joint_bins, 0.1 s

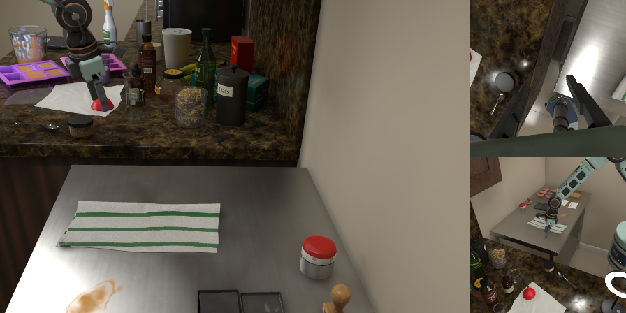R joints 33 37 11 103 0 28 -8, 585 -223 155, 25 1 -97, -27 -96 -8, 60. Torso joints 265. Camera -46 -1138 576, 70 55 -45, 64 -77 6

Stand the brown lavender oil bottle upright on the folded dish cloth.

124 132 132 120 125 131 123 190 128
